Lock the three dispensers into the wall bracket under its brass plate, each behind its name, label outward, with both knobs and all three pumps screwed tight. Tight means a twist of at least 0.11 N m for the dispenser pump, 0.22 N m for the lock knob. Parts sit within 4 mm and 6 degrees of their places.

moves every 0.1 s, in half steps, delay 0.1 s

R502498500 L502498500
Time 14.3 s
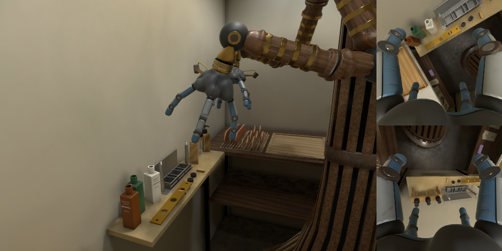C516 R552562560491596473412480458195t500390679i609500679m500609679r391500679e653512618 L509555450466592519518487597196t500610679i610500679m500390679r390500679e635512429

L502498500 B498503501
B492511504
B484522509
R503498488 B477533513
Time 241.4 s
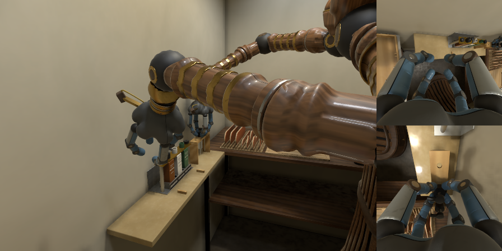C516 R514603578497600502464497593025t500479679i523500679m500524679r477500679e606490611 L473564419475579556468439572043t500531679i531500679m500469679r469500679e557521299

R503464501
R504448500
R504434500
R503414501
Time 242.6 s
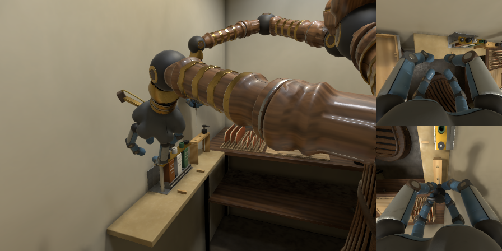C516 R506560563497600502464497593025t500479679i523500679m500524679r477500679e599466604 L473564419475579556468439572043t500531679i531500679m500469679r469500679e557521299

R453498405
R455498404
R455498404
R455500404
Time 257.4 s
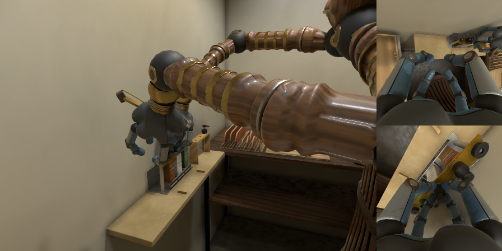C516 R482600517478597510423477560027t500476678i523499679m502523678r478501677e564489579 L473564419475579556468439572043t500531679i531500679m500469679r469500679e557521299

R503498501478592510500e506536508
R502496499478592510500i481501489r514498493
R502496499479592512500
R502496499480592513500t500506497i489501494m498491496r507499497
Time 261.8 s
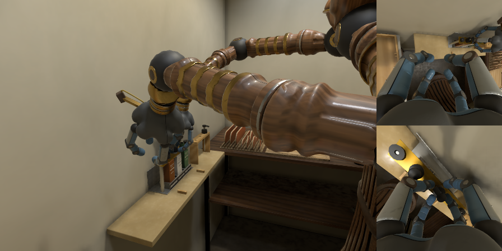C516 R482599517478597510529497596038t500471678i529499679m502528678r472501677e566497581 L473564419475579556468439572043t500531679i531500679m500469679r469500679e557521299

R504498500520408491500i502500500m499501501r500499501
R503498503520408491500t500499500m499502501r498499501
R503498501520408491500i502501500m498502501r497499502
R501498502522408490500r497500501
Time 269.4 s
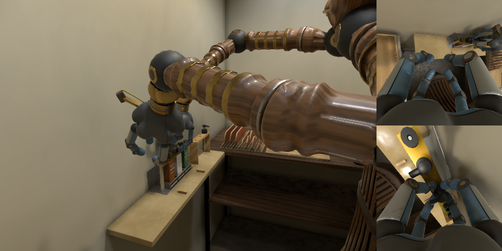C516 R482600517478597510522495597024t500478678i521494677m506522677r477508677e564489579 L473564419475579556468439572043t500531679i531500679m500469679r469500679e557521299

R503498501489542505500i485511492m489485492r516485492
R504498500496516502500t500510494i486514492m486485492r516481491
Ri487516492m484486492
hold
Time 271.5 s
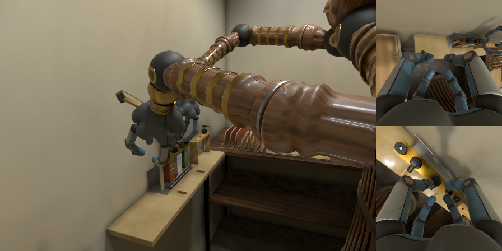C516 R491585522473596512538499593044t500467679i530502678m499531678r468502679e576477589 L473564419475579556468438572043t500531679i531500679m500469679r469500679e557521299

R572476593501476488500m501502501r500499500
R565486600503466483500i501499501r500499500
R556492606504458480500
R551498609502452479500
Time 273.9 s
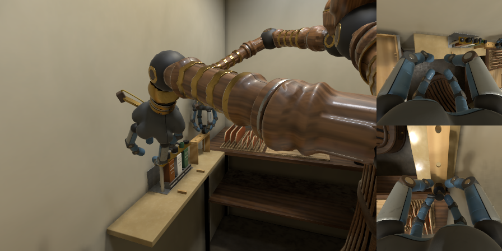C516 R520602593497600501464498593046t500467679i533500679m500533679r467500679e614486614 L473564419475579556468439572043t500531679i531500679m500469679r469500679e557521299

hold
hold
Rt500503500i496500500m500496500r503500500
Rt500508500i491500500m500491500r509500500
Rt500512500i487500500m500487500r512500500
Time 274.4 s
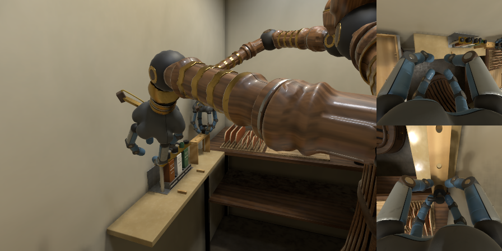C516 R520603593497600502464497593045t500467679i532500679m500532679r468500679e614486614 L473564419475579556468439572043t500531679i531500679m500469679r469500679e557521299

R503498501t500512500i488500500m500487500r513500500
Rt500503499i494500498m500494498r505500498
Rt500504496i492500494m500492494r508500494
Rt500507494i487500491m500487491r513500491
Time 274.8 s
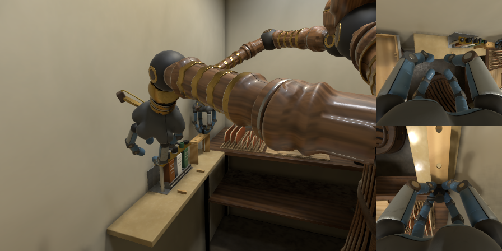C516 R520603593497600502464497593027t500476680i523500680m500523681r476500680e614486614 L473564419475579556468439572043t500531679i531500679m500469679r469500679e557521299

Rt500508495
hold
hold
Rt500508496m499487493r513500493
Ri487500493r514500493
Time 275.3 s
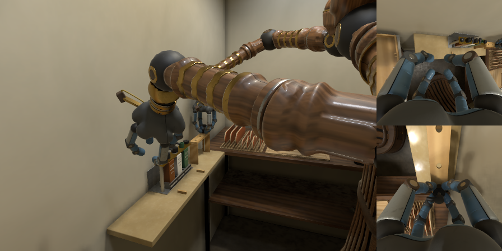C516 R520603593497600502464497593026t500477678i522500678m500522678r477500678e614486614 L473564419475579556468439572043t500531679i531500679m500469679r469500679e557521299

hold
hold
R502480499
R502460499
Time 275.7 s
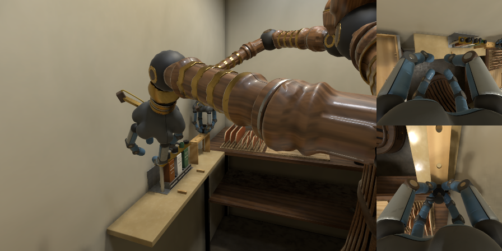C516 R520603593497600502464497593026t500477678i522500678m500522678r477500678e614485614 L473564419475579556468439572043t500531679i531500679m500469679r469500679e557521299

R503440501
R503424501
R503404501
R504390498
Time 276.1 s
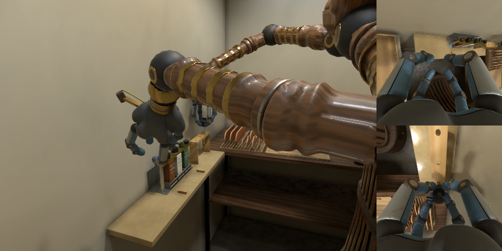C516 R520590593496600502464497593026t500477678i522500678m500522678r477500678e616478614 L473564419475579556468439572043t500531679i531500679m500469679r469500679e557521299

R499384492
R491390480
R474422448
R458456416
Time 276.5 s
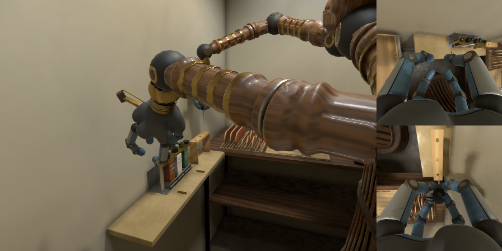C516 R518564590496600502465497593026t500477678i522500678m500522678r477500678e617462611 L473564419475579556468439572043t500531679i531500679m500469679r469500679e557521299

R448482398
R444494396
R446498395
R451498395
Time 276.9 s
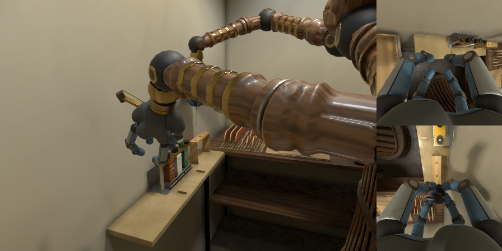C516 R506561568497600502465497593026t500477678i522500678m500522678r477500678e600462603 L473564419475579556468439572043t500531679i531500679m500469679r469500679e557521299

R451498397i488500494m500488494r514501493
R452500399
R455500404
R459502418
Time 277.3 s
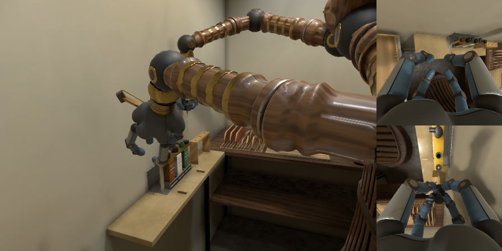C516 R495561544497600502464497593026t500477678i522499678m500522678r477500678e583463592 L473564419475579556468439572043t500531679i531500679m500469679r469500679e557521299

R474514446
R490524474
R501518493
hold
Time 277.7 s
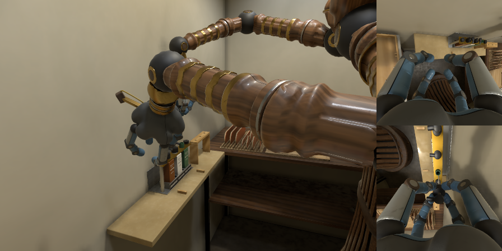C516 R489564534497600502464497593026t500477678i522499678m500522678r477500678e577466588 L473564419475579556468439572043t500531679i531500679m500469679r469500679e557521299

hold
hold
R503512501
R503528501498502501500
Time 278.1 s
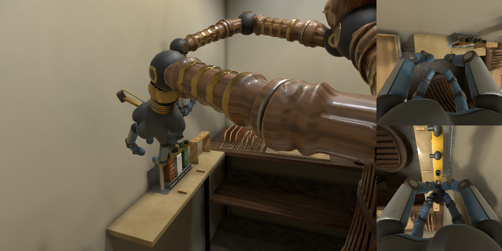C516 R489565534497600502464497593026t500477678i522499678m500522678r477500678e577467588 L473564419475579556468439572043t500531679i531500679m500469679r469500679e557521299

R503538503
R504546505e490524498
R503562503
R504576500
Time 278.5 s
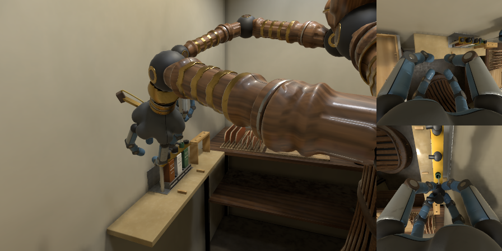C516 R489573534497600501465498594026t500477678i522499678m500522678r477500678e576470588 L473564419475579556468439572043t500531679i531500679m500469679r469500679e557521299

R504578498
R503568501
R503550501
R504534500
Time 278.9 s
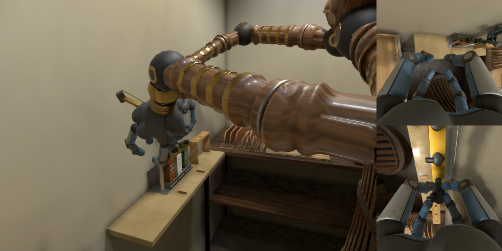C516 R489591534497600501465498594026t500477678i522499678m500522678r477500678e572481587 L473564419475579556468439572043t500531679i531500679m500469679r469500679e557521299

R504514500
hold
hold
R503500501
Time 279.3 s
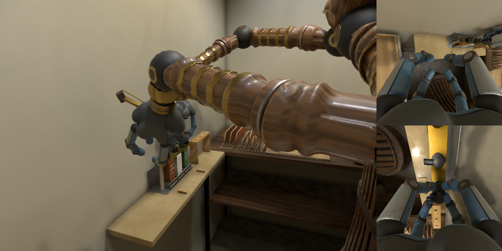C516 R489594534497600501465498594026t500477678i522499678m500522678r477500678e572483587 L473564419475579556468439572043t500531679i531500679m500469679r469500679e557521299

hold
hold
R503500501
R503504501
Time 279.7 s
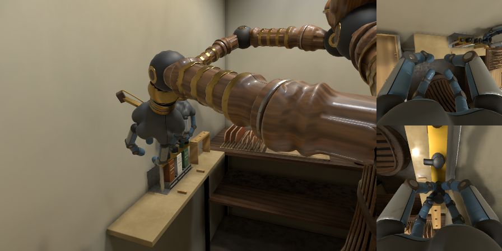C516 R489594534497600501465498594026t500477678i522499678m500522678r477500678e572483587 L473564419475579556468439572043t500531679i531500679m500469679r469500679e557521299

R503508501
R503508501
R503508501
R503508503
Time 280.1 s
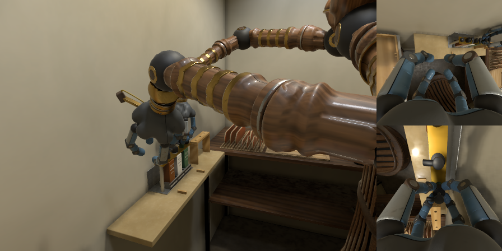C516 R489597534497600501465498594026t500477678i522499678m500522678r477500678e572484587 L473564419475579556468439572043t500531679i531500679m500469679r469500679e557521299

R503508503
R503508501
R502508499
Rt500509495i488501494
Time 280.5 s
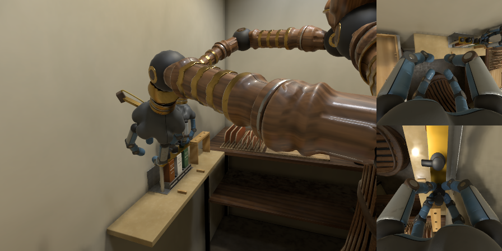C516 R489599534497600501465498594026t500477678i522499678m500522678r477500678e572486587 L473564419475579556468439572043t500531679i531500679m500469679r469500679e557521299

R503500501
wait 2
Rt500506497i491500496m500491496r510500495
Rt500502499i497500499m500497499r503500499
Rt500499500i501500500m500501500r499500500
Rt500499500i501500500m500501500r499500500
Rt500498500i502500500m500502500r498500500
Rt500498500i502500500m500502500r498500500
Rt500495500i506500500m500506500r495500500
Rt500495500i506500500r495500500
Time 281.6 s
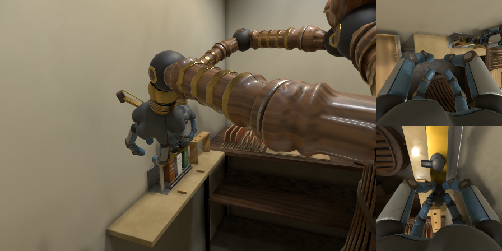C516 R489599534497600501465498594032t500474678i525500679m500526679r474500678e571486587 L473564419475579556468439572043t500531679i531500679m500469679r469500679e557521299

Rt500496501
hold
R504498500501500502500
R505498498506502513500
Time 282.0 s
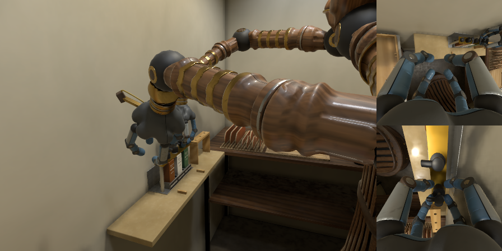C516 R489599534496600501465498594041t500469679i530500679m500530679r470500678e572485587 L473564419475579556468439572043t500531679i531500679m500469679r469500679e557521299

R505498498512492523500
R507496497521448521500
R508498499526408515500
R504498500523400503500
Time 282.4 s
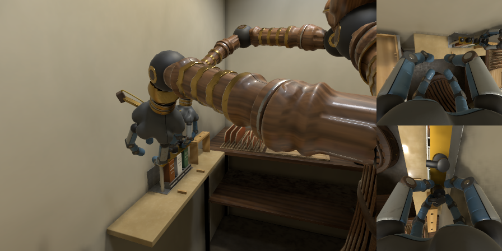C516 R489599534481598509443482580041t500469679i531500679m500530679r469500679e573479587 L473564419475579556468439572043t500531679i531500679m500469679r469500679e557521299

R503498501521406493500t500501500i499500500m500499500
R503500501520408491500t500505500i495500500m500495500r504500500e486466478
R502502499520408491500m501496500
R502500499518426492500t500505500i496500500m500495500r504500500
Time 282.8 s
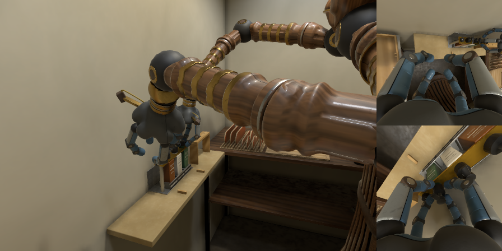C516 R489599534477597510405476518036t500472679i528500679m500528679r471500679e571472584 L473564419475579556468439572043t500531679i531500679m500469679r469500679e557521299

R504500500509460496500t500504500i496500500m500496500r504500500
R504498500498504501500t500501500r504500500e505522511
R503500503487552506500t500504498i494500497m500494497r507501497e516564530
R502500504482582508500t500509495i488500493m499487492r513500493
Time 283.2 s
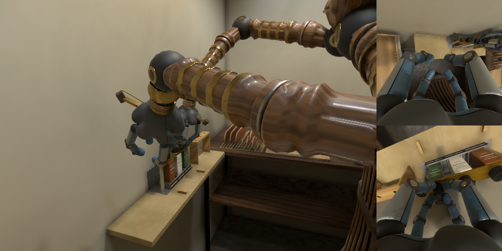C516 R489599534477597510403477501030t500475679i524500679m501525679r474500679e573477587 L473564419475579556468439572043t500531679i531500679m500469679r469500679e557521299

R502500504480592509500t500512493i485500491m499483490r515500491
R502498499478592510500t500512494i485500492m498483491r515499492
R502498499478592510500t500512494e508538512
R503498501481592511500r513498493
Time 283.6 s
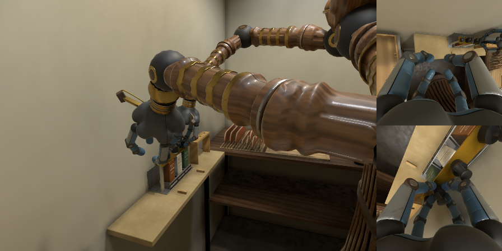C516 R490600534478597510428477566027t500476678i522500678m502523678r477501677e575485590 L473564419475579556468439572043t500531679i531500679m500469679r469500679e557521299

R502498499479592512500i484501491
R502496499477592512500
R502496499477594512500t500507496i490501494m498490495r507498497
R502496499479596512500t500501499i498500499m499499499r501500500
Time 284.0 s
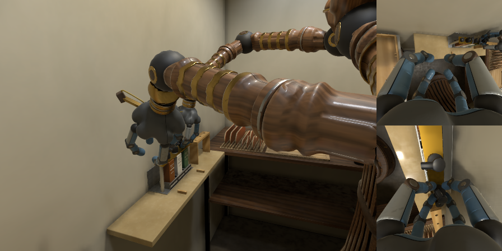C516 R490600534479597510491488599026t500476678i523499678m503522677r478501675e577491592 L473564419475579556468439572043t500531679i531500679m500469679r469500679e557521299

R502496499481584511500t500499500i500501500m499501501r499500501
R502496499488548508500t500499500i501501500m499502501r498500501
R503496501499506503500t500498500i501500499m499502500r498499500
R503498501510456498500t500497500i502500499m500503499r498499500
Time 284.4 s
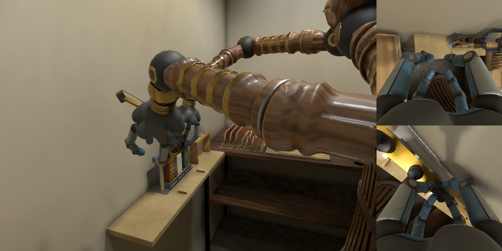C516 R489599534478597510539499592030t500475678i525499679m503524678r475502677e578495593 L473564419475579556468439572043t500531679i531500679m500469679r469500679e557521299

R503498501516422493500t500496499i503500499m500504499r497499499
R503498501520410491500t500497500
R503498501520408491500t500499500r498500500
R503498501520408491500t500499501i502500501r499500501
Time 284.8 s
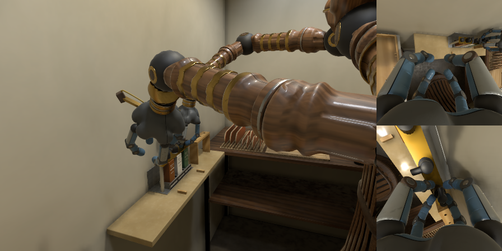C516 R489599534478597510483486597037t500471678i528499678m502528677r473501676e576488591 L473564419475579556468439572043t500531679i531500679m500469679r469500679e557521299

R503498503522408490500i502500501m499502501r499499502
R503498501520408491500m498502501r499499502
R504498500520408491500t500499500i502501500r498499501
R504498500520408491500t500501500i500501500r498500501
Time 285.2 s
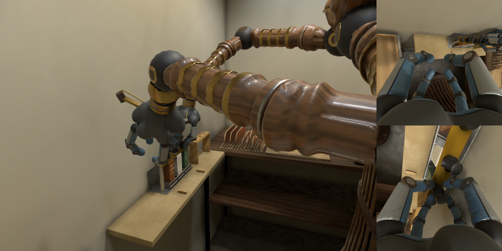C516 R489599534478597510423476559040t500470679i529499679m501530678r471500678e574482589 L473564419475579556468439572043t500531679i531500679m500469679r469500679e557521299

R502498499520408491500t500505500i496499501m500497501r503500501
R500500500522408490500i497499501m500497501
R503502501518424492500t500505500i495500500m500496500r505500500
R503500501511458495500t500504500i496500500m500495500r505500500
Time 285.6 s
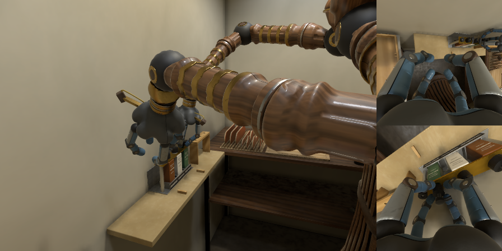C516 R489599534478597510403478493034t500474679i526500679m500527679r473500679e572477586 L473564419475579556468439572043t500531679i531500679m500469679r469500679e557521299

R503498501500500500500t500503499i495500498m500495498r505500498
R503500501489548505500t500507496i489500494m500490495r511500494
R503500501482580508500t500508495i489500494m499489494r512500493e504532509
R503498501478590510500t500508495i489500494m499489494
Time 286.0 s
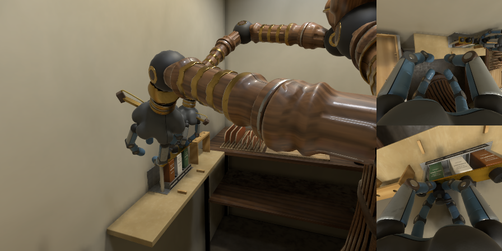C516 R489600534478597510402478498029t500476679i523500678m501524678r476500678e572478587 L473564419475579556468439572043t500531679i531500679m500469679r469500679e557521299

R503498501478592510500t500510494i486500492m498486492r514499493
R503498501478592510500t500511494i485500491m498485491
R503498501479592512500i484501491r514499493
R502496499481592511500m497485492r513499494
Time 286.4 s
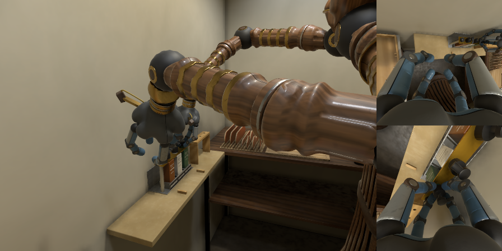C516 R490600534479597510433478571027t500476678i522499678m502523677r477501676e575485590 L473564419475579556468439572043t500531679i531500679m500469679r469500679e557521299

R502496499479592512500
R502496499479592512500
R502496499479592512500
R502496499477594512500i482502489m495486492r511498495
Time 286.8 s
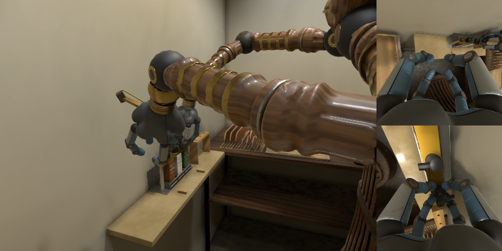C516 R490600534479597510488487598026t500477678i523499678m503523677r478501676e576490591 L473564419475579556468439572043t500531679i531500679m500469679r469500679e557521299

R500496500483574512500t500505498i491501495m497493497r506499498
R500494500491538509500t500499500i499500500m500500501r500500501
R502494499496512506500t500499500i501500500m500501501r499500501
R503496501499502503500t500498500i501500500m500502500r499500500
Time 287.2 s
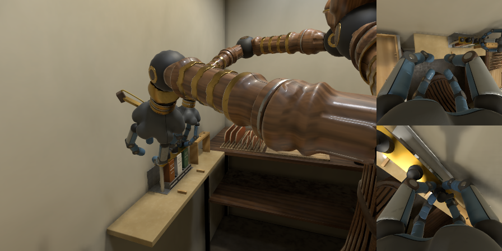C516 R489599534479597510541500591028t500476678i525499679m503524678r477501677e578495593 L473564419475579556468439572043t500531679i531500679m500469679r469500679e557521299

Rt500498500i501500499m500502499r499500499
Rt500497500i502500499m500503499r498500499
Rr498499499
Rr498499500
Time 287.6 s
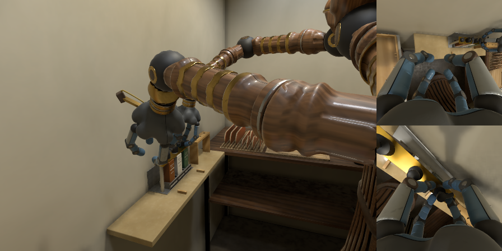C516 R489599534478597510541500591034t500473678i526499679m503526677r475501676e578495593 L473564419475579556468439572043t500531679i531500679m500469679r469500679e557521299

R503498501505476498500i501500500
R503498501515438493500i501500500
R503498501520414491500t500498500i503500500m499502501r499500501
R502498499520408491500m498502501r498500501
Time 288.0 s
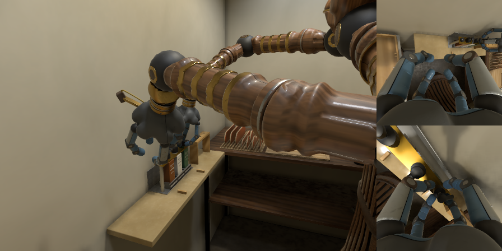C516 R489599534478597510511492599036t500472678i528499679m503527677r473501676e576490592 L473564419475579556468439572043t500531679i531500679m500469679r469500679e557521299

R503498501520408491500r498500501
R504498500520408491500m499502501r498500502
R503498503520408491500
R503498501520408491500t500499501r499500501
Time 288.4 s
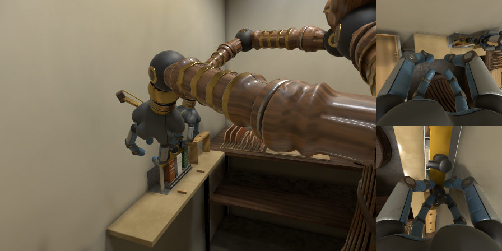C516 R489599534478597510443479580039t500470678i530499679m501529678r471501678e575484590 L473564419475579556468439572043t500531679i531500679m500469679r469500679e557521299

R503498501520410491500i501501500r499499500
R504498500520410491500t500501500i498501500m499498500r502500500
R502500499522408490500t500505500i497498501m500497501r504500501
R502502499522408490500
